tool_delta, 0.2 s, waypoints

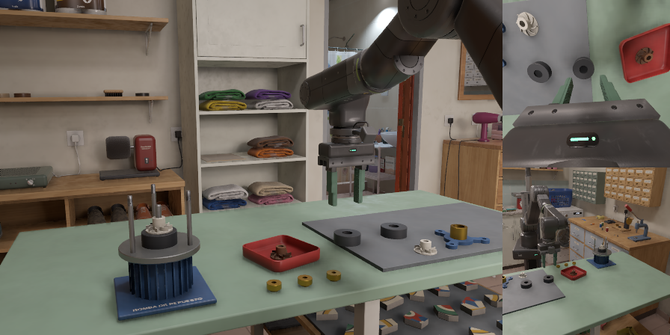R 199 210 886, 0 100 0, -94 0 -34, 52. Camera 318, 0 16 99, 100 1 0

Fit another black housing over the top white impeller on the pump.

R499493524500500500517
